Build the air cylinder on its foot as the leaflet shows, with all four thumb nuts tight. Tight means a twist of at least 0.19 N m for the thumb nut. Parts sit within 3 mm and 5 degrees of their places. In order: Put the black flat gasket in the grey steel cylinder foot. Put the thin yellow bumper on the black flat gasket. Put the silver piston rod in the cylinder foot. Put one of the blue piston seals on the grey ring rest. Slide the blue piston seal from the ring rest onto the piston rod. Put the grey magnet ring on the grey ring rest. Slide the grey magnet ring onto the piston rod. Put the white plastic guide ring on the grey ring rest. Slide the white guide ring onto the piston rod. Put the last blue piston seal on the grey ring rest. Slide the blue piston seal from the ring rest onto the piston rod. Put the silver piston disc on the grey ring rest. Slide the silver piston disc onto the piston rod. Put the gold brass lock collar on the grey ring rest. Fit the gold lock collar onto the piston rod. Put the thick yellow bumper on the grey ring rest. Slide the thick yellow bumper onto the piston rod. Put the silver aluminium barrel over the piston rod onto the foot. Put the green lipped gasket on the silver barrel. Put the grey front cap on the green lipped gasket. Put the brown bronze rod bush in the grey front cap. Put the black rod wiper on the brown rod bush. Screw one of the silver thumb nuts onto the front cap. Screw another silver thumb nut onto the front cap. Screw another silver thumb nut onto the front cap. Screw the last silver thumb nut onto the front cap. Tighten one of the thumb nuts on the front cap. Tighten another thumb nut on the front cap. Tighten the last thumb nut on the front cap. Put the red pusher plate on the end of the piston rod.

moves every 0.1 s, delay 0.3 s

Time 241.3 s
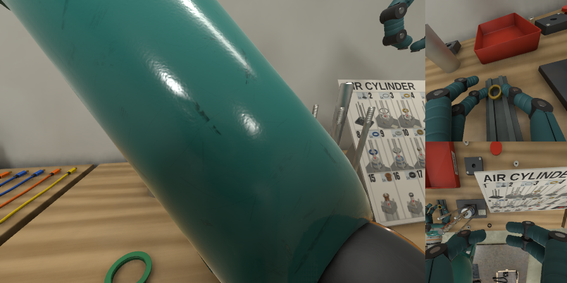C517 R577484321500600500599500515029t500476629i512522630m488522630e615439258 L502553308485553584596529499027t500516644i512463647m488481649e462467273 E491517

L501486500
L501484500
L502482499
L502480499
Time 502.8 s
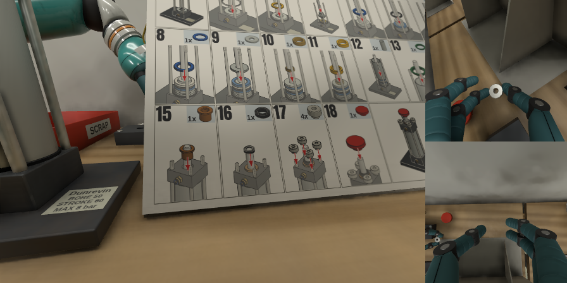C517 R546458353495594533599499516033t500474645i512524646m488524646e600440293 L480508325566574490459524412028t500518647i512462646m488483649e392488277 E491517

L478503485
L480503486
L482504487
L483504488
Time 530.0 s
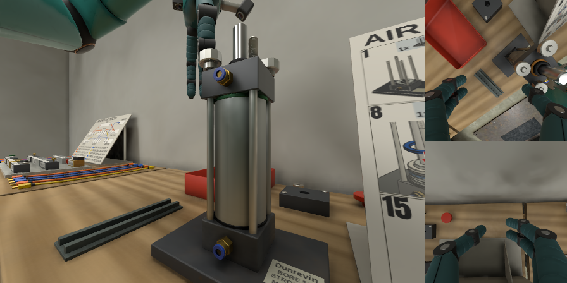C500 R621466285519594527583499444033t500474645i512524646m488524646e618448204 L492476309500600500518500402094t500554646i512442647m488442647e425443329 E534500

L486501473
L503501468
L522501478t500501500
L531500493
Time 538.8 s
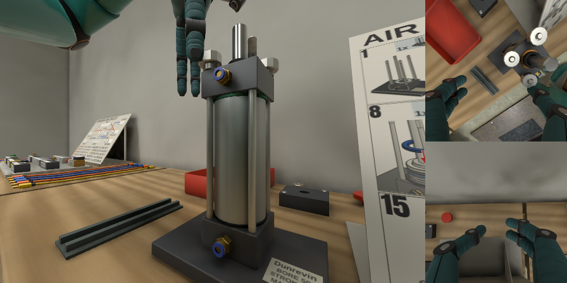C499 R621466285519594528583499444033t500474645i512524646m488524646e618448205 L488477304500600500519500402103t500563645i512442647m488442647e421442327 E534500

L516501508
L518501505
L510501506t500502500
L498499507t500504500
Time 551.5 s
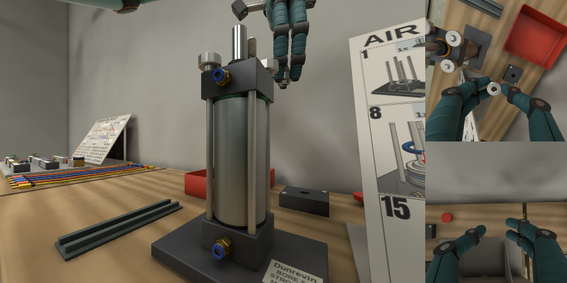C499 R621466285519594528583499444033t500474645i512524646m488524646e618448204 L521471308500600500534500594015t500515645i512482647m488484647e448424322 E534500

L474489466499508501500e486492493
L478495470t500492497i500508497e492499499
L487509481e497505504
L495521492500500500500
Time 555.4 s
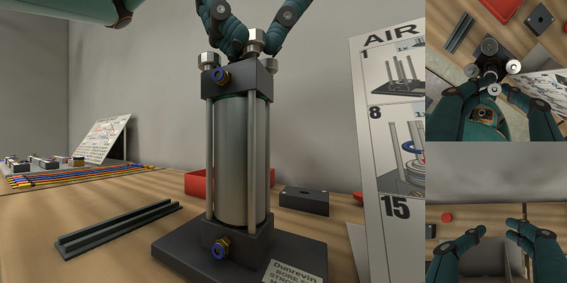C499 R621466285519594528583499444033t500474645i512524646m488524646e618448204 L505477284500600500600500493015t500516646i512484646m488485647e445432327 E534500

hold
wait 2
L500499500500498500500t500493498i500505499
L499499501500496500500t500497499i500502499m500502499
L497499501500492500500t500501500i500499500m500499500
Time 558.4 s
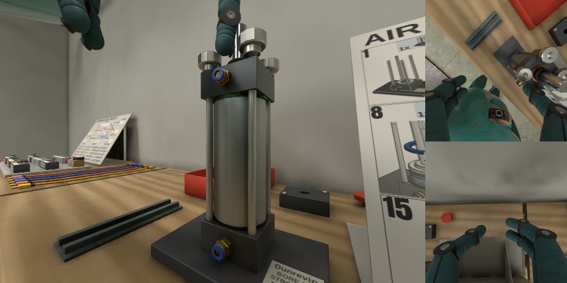C500 R621466285519594528583499444033t500474645i512524646m488524646e618448204 L484477281500600500598500517097t500556646i512442646m488442646e424433323 E534500

L535500503t500501500
L524500520e511504504
L506500528
L493499520
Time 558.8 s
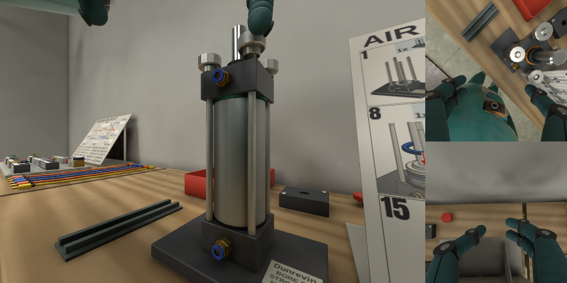C499 R621466285519594528583499444033t500474645i512524646m488524646e618448204 L494476276499600500598501518100t500559645i512442646m488442646e438429324 E534500

L490500505
L494500495
L499500491
L499500488
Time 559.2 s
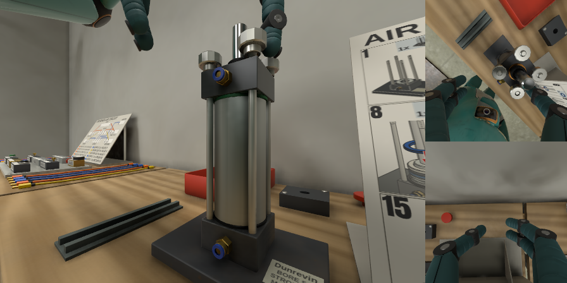C500 R621466285520594528583499444033t500474645i512524646m488524646e618448204 L494476284500600499598500518100t500559645i512442646m488442646e433431325 E534500

L497500487
L493501489t500496501
L489501492t500494501
L487501496t500493501
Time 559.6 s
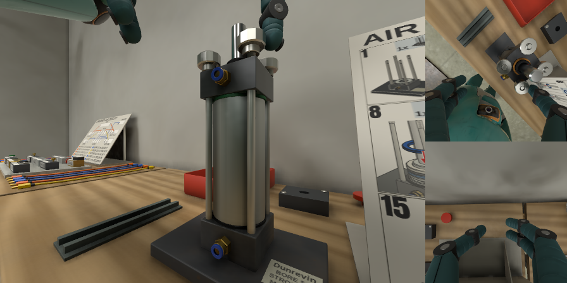C500 R621466285519594528583499444033t500474645i512524646m488524646e618448204 L493476280500600500598500519104t500563645i512442646m488442646e434430324 E534500

L487500501t500491501
L486501507t500490501
L487501512t500490501
L490501516t500492501
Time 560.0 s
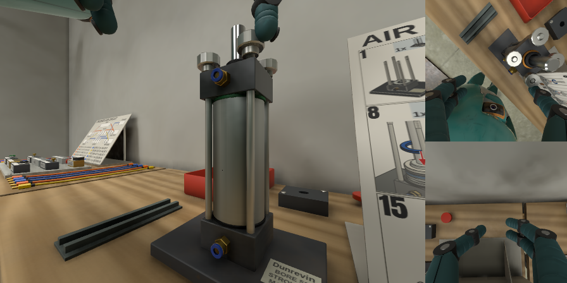C499 R621466285519594528583500444033t500474645i512524646m488524646e618448205 L489476277500600500599500517105t500564645i512442646m488442646e431430324 E534500

L494502516
L495501507t500501500
L494500496t500505500
L502500482
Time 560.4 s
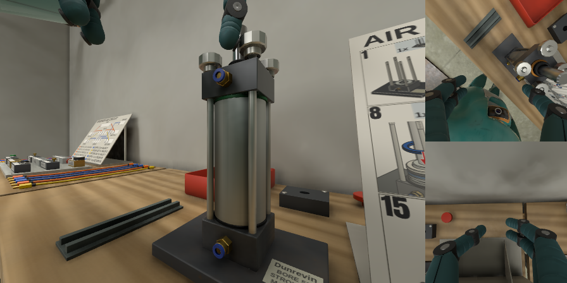C500 R621466285519594528583499444033t500474645i512524646m488524646e618448204 L486476282500600500598500517094t500553646i512442646m488442646e425433324 E534500

L515502474t500504500e531483498
L528502483e538485500
L533500501e532494502
L522500520
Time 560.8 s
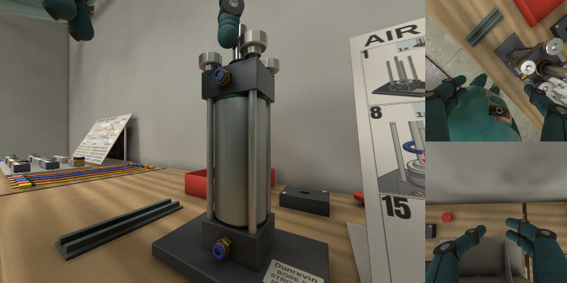C499 R621466285520594528583499444033t500474645i512524646m488524646e618448204 L487477276500600500598500518099t500558646i512442646m488442646e430430323 E534500

L506500530
L495499521
L490499505
L494499495
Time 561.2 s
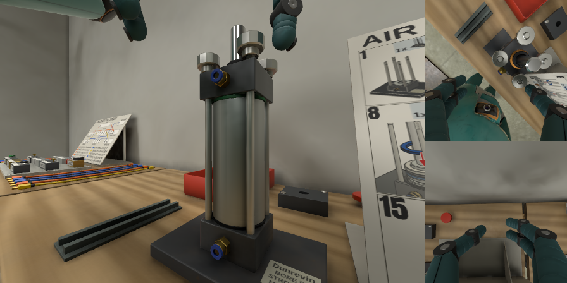C499 R621466285519594528583499444033t500474645i512524646m488524646e618448204 L496477282499600499598501518100t500559646i512442646m488442646e436431325 E534500

L499500491
L499500488t500498500
L496500487t500497500
L492499489t500496500
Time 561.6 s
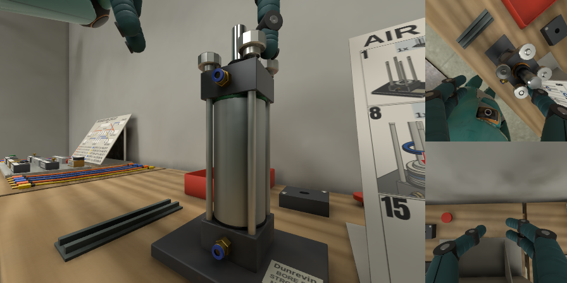C500 R621466285519594528583499444033t500474645i512524646m488524646e618448204 L494477282500600500598500519102t500562645i512442646m488442646e434431325 E534500

L489499492t500495500
L487500496t500493501
L487500501t500492501
L486500506t500491502
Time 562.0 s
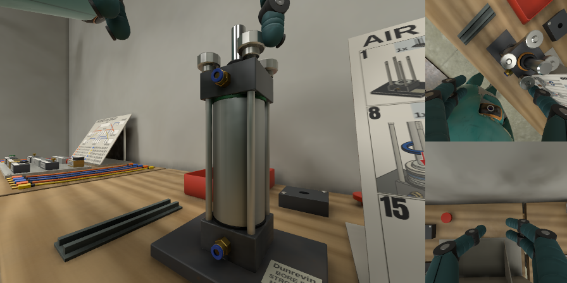C499 R621466285519594528583499444033t500474645i512524646m488524646e618448204 L491477278500600500598500518105t500564644i512442646m488442646e434430324 E534500

L486500512t500491501
L490501516t500494501
L494501516
L494500506t500503500
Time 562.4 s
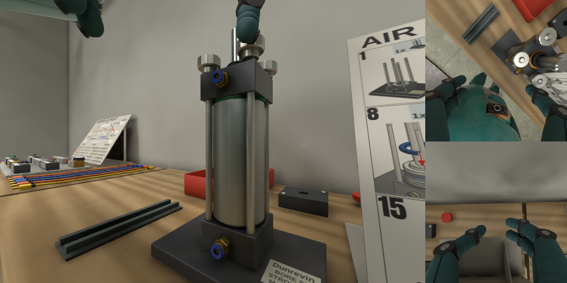C499 R621466285519594528583500444033t500474645i512524646m488524646e618448205 L486477279500600500599500516096t500555646i512442646m488442646e428432324 E534500

L493499497t500505500
L494499496
hold
hold
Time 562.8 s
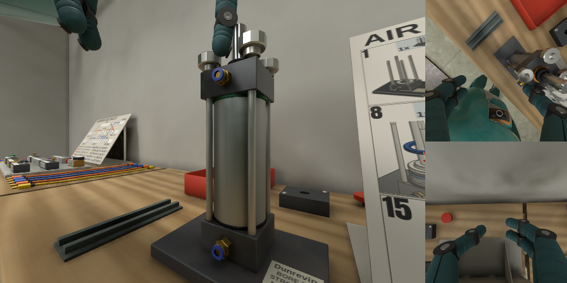C499 R621466285519594528583499444033t500474645i512524646m488524646e618448204 L483477282500600500598500518098t500557646i512442646m488442646e423433324 E534500

hold
hold
hold
hold
L501500500
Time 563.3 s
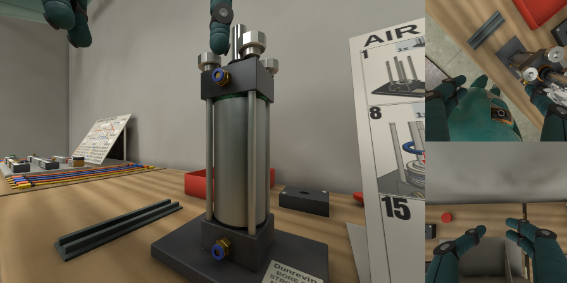C499 R621466285519594528583499444033t500474645i512524646m488524646e618448204 L483477282500600500598500518100t500559646i512442646m488442646e423433323 E534500

hold
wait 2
L509500486e516489498
L519500475
L530500484501500500500
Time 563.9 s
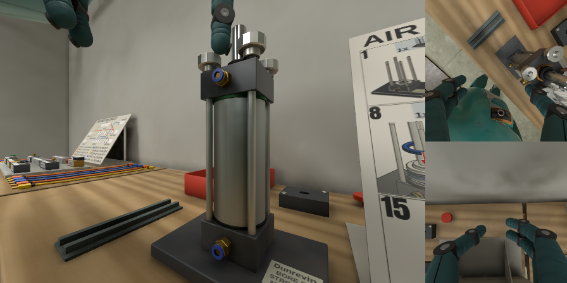C499 R621466285519594528583499444033t500474645i512524646m488524646e618448204 L483477282500600500598500518100t500559646i512442646m488442646e423433323 E534500

L534501503
L522501520
L505500529
L494500519
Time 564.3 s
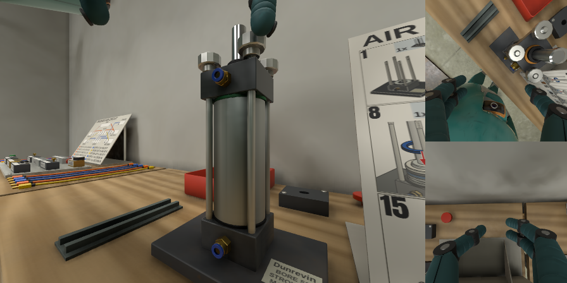C499 R621466285519594528583499444033t500474645i512524646m488524646e618448204 L494476276499600501598500518100t500559646i512442646m488442646e438428324 E534500

L491500503
L495499493
L499499490
L499499488
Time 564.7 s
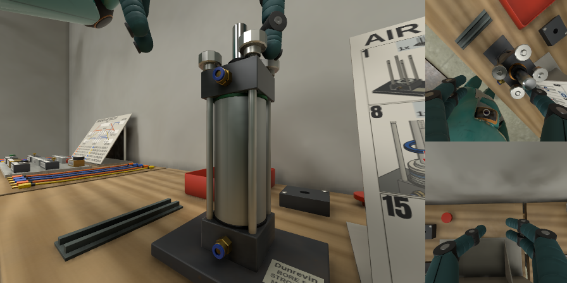C500 R621466285519594528583499444033t500474645i512524646m488524646e618448204 L494477283500600500598500518101t500560646i512442646m488442646e434432325 E534500

L496500488t500497500
L493501490
L490500493t500496500e492496496
L488500497
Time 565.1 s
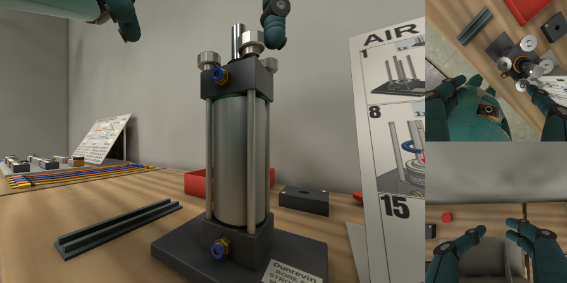C499 R621466285519594528583499444033t500474645i512524646m488524646e618448204 L493476279500600501598500518102t500561645i512442646m488442646e436430325 E534500

L486500501t500496500
L487500505t500495500
L489500509
L493500514
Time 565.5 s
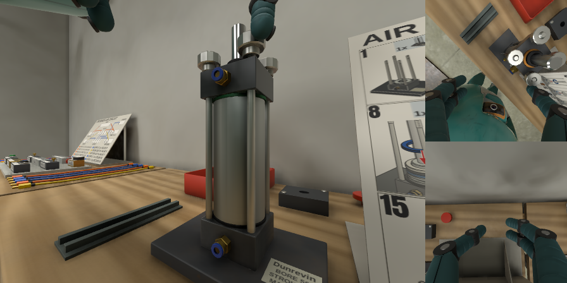C499 R621466285519594528583499444033t500474645i512524646m488524646e618448204 L489476277500600501598500518101t500560645i512442646m488442646e431429324 E534500

L496500515
L495500507t500502500
L494499497t500503501
L502499483
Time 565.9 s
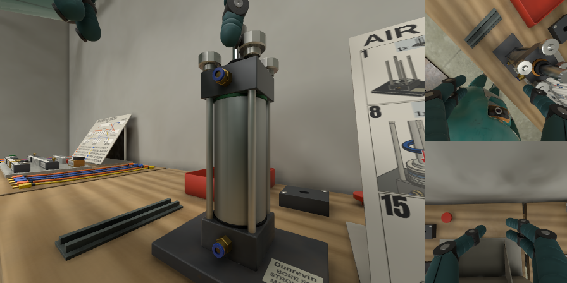C500 R621466285519594528583499444033t500474645i512524646m488524646e618448204 L486476281500600500598500518096t500556645i512442646m488442646e426432324 E534500

L515500476t500502500
L528500485
L534499502e531494502
L523499521
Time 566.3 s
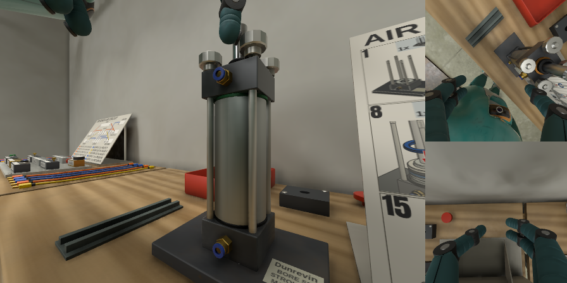C499 R621466285520594528583499444033t500474645i512524646m488524646e618448204 L487476276500600501598500518100t500559646i512442646m488442646e431429323 E534500

L507499531
L495500522
L491501505
L494502494
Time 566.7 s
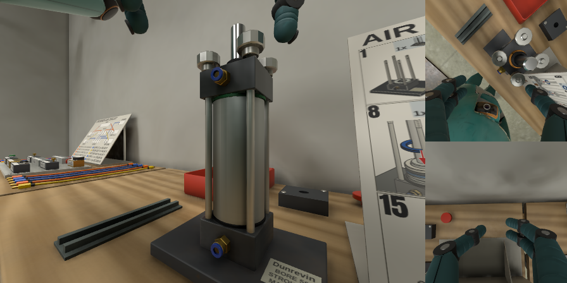C499 R621466285519594528583499444033t500474645i512524646m488524646e618448204 L496476282499600500598500518100t500559645i512442646m488442646e436430325 E534500

L499501490
L498501488
L495501488t500498500
L492501490t500496501
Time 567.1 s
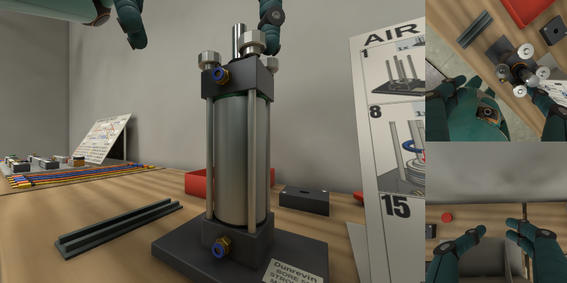C499 R621466285519594528583499444033t500474645i512524646m488524646e618448204 L494476282500600501598500518102t500561645i512442646m488442646e434430325 E534500

L490500493
L488500497t500494501
L487500502
L487501506t500492501
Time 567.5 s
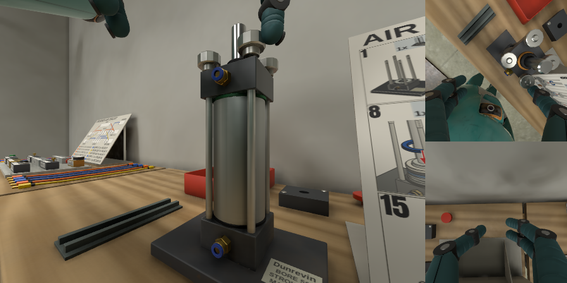C499 R621466285519594528583499444033t500474645i512524646m488524646e618448204 L492476278500600501598500518104t500563645i512442646m488442646e434429324 E534500

L488501511
L491502516t500495501
L495503517
L495501507t500502500
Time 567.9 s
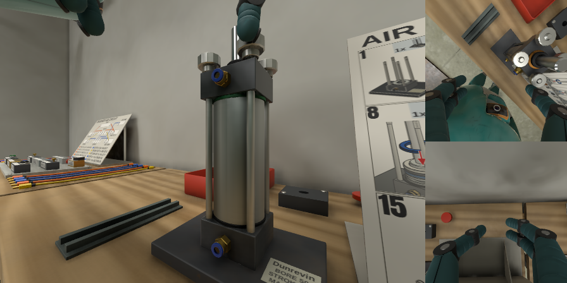C499 R621466285519594528583500444033t500474645i512524646m488524646e618448205 L487476278500600500599500516097t500556646i512442646m488442646e429431324 E534500

L494499495t500504499e494496496
L502499482
L515499476
L529500486
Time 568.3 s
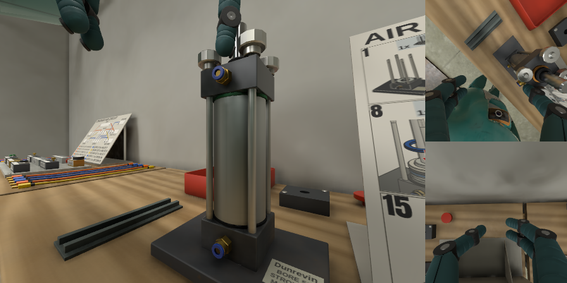C500 R621466285519594528583499444033t500474645i512524646m488524646e618448204 L484477281500600500598500518097t500556646i512442646m488442646e424432323 E534500

L535501503t500501500
L523500521
L505499530
L493499520
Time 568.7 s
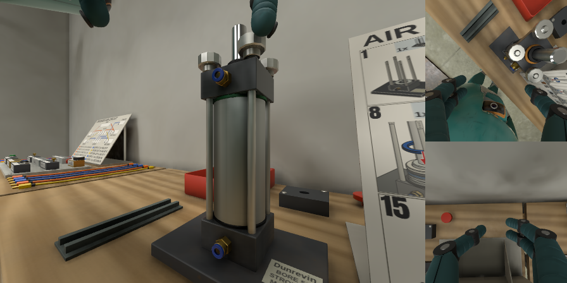C499 R621466285519594528583499444033t500474645i512524646m488524646e618448204 L495477276500600501598500518099t500559645i512442646m488442646e438428324 E534500

L491500504
L496500493e496495497
L500500489
L499500487
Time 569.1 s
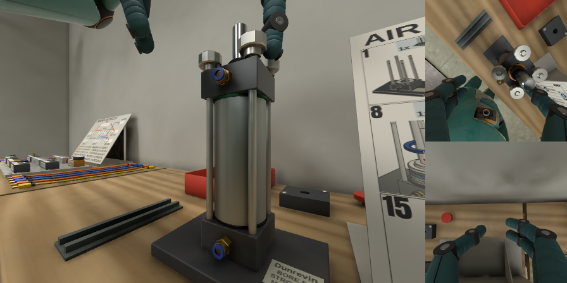C500 R621466285519594528583499444033t500474645i512524646m488524646e618448204 L494477284500600500598500518100t500559645i512442646m488442646e434432326 E534500

L496500488t500498501
L493500490
L490500492t500497501
L488499497
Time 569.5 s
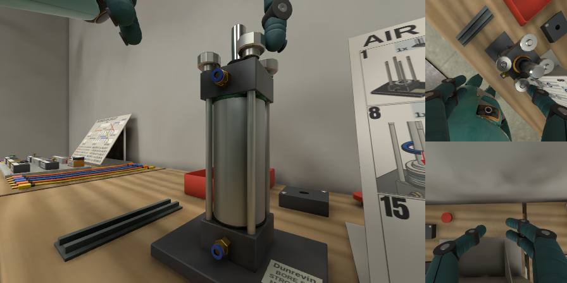C499 R621466285519594528583499444033t500474645i512524646m488524646e618448204 L494477279500600501598500518102t500561645i512442646m488442646e435429324 E534500

L488499501t500497500
L488500506t500497500
L489501510
L492501515
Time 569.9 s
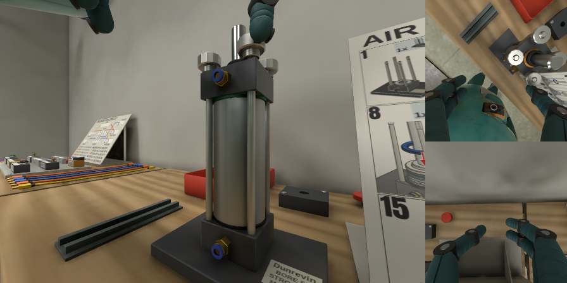C499 R621466285519594528583499444033t500474645i512524646m488524646e618448204 L489477277500600501598500518100t500560646i512442646m488442646e432429324 E534500

L496501517t500501500
L495501510t500503500
L493501502t500504499
L494500498
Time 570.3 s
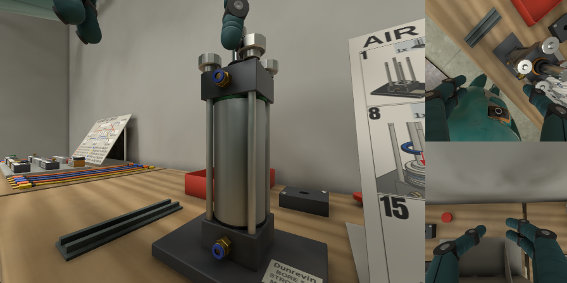C499 R621466285519594528583499444033t500474645i512524646m488524646e618448204 L486477281500600500599500517096t500555646i512442646m488442646e426432324 E534500

Lt500502500
hold
hold
L508500485
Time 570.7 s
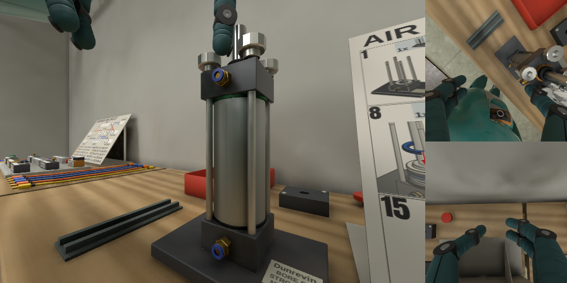C499 R621466285519594528583499444033t500474645i512524646m488524646e618448204 L483477281500600501598500518100t500559645i512442646m488442646e423433323 E534500

L517499473e532483499
L528499483e536486500
L532500503e530496503
L522501521499500500500e510506506
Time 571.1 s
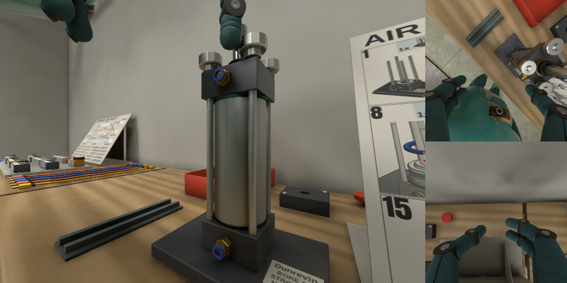C500 R621466285520594528583499444033t500474645i512524646m488524646e618448204 L487477276500600501598500518100t500560646i512442646m488442646e431429323 E534500

L507501530
L495501520
L490500504
L494500494
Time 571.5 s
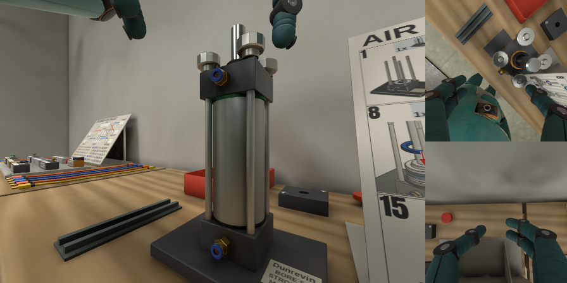C500 R621466285519594528583499444033t500474645i512524646m488524646e618448204 L496477282499600500598501518100t500560646i512442646m488442646e436430325 E534500

L499500490t500499500
L499500488t500497500
L496500488t500496500
L492500489t500495500
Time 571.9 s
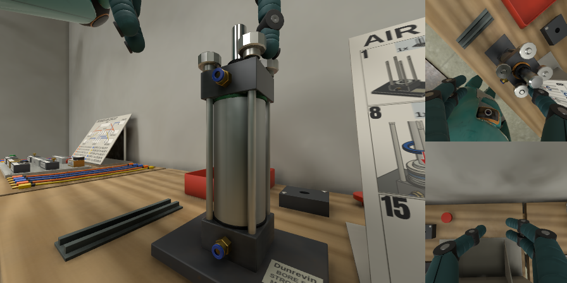C499 R621466285519594528583499444033t500474645i512524646m488524646e618448204 L494477282500600500598500518103t500562645i512442646m488442646e434431325 E534500

L490499492t500494501
L487499496
L485500500t500493501
L486500505
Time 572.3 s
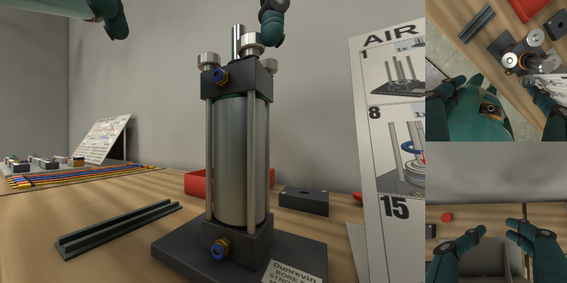C499 R621466285519594528583499444033t500474645i512524646m488524646e618448204 L491477277500600500598500518103t500562645i512442646m488442646e434429324 E534500

L489500510t500495501
L494501514t500498500
L496501514t500501500
L494501506t500504500
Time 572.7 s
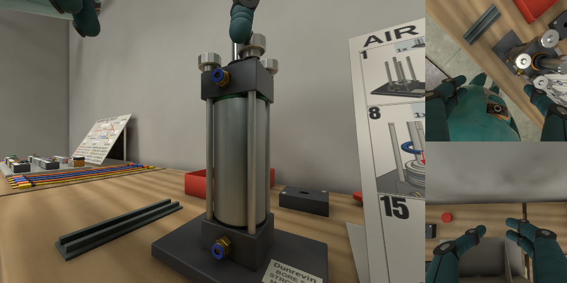C499 R621466285519594528583499444033t500474645i512524646m488524646e618448204 L486477279500600500598500517096t500555646i512442646m488442646e428431324 E534500

L493500497
L501500484
L513500476e526484498
L527501485
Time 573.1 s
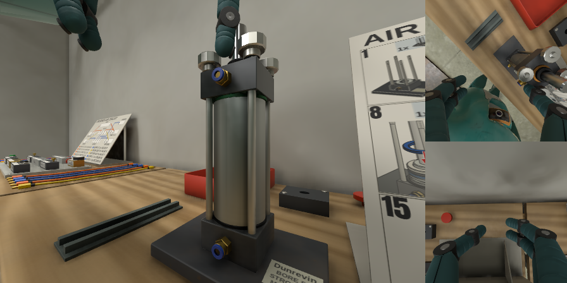C499 R621466285519594528583499444033t500474645i512524646m488524646e618448204 L484477281500600500598500518099t500558646i512442646m488442646e424433324 E534500

L534501501
L523500519
L506499529
L494499520
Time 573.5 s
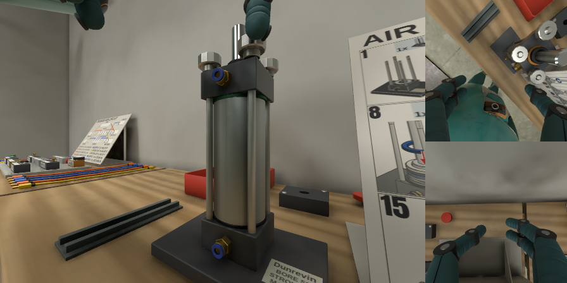C499 R621466285519594528583499444033t500474645i512524646m488524646e618448204 L494477276499600500598501518099t500559646i512442646m488442646e437428324 E534500

L491500504
L496500493
L500500489t500498500
L499499488t500496500
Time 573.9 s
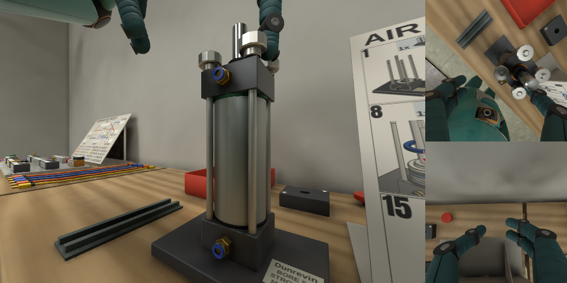C500 R621466285519594528583499444033t500474645i512524646m488524646e618448204 L494477284500600500598500518102t500561646i512442646m488442646e433432325 E534500

L496499488
L493500490t500495500
L490501493t500494501
L488501496t500493501
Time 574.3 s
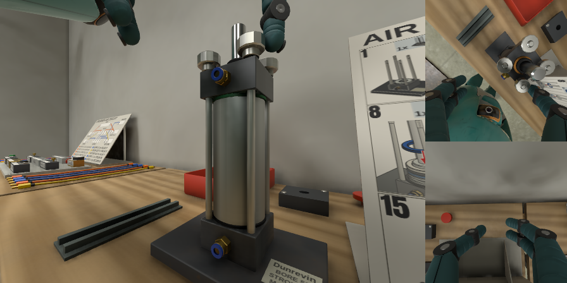C500 R621466285519594528583499444033t500474645i512524646m488524646e618448204 L493477279500600500598500518103t500563645i512442646m488442646e435430325 E534500

L487500500
L487500505t500492501e482501497
L488500510e481503497
L492500515t500496501
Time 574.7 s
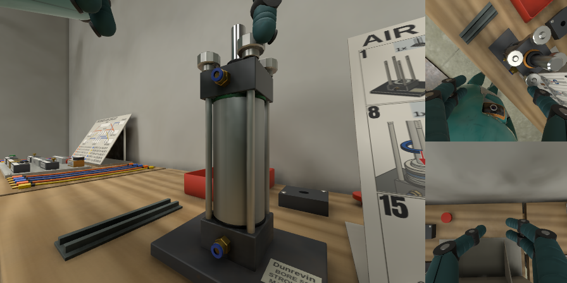C499 R621466285519594528583499444033t500474645i512524646m488524646e618448204 L489477277500600500599500517102t500561645i512442646m488442646e432430324 E534500

L495501516
L494500507t500502500
L493500495t500504499
L501499481t500504499
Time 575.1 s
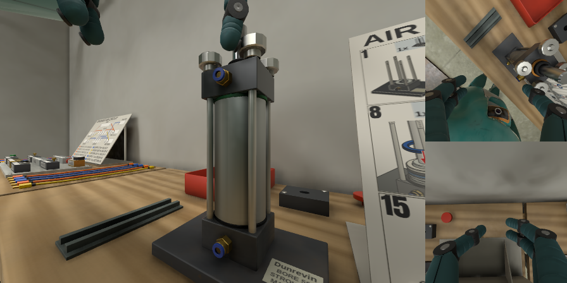C500 R621466285519594528583499444033t500474645i512524646m488524646e618448204 L486477282500600500598500517095t500554646i512442646m488442646e425432323 E534500

L513499474t500503500
L526500485
L532502503t500501500
L521502521
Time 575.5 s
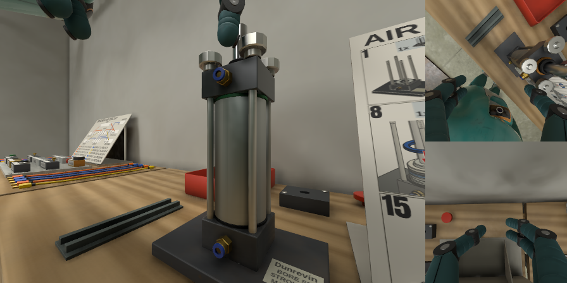C499 R621466285520594528583499444033t500474645i512524646m488524646e618448204 L487477276500600500598500518099t500558645i512442646m488442646e430429323 E534500

L506501530
L495500520
L491500504e487500498
L495500494
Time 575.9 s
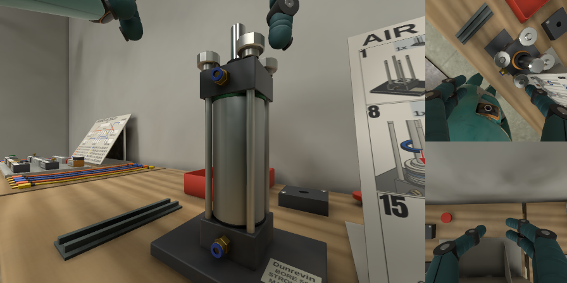C499 R621466285519594528583499444033t500474645i512524646m488524646e618448204 L495477282499600500598501518100t500559645i512442646m488442646e436431326 E534500

L500500489
L500500487t500495501
L497499488t500495501
L493499490t500494501
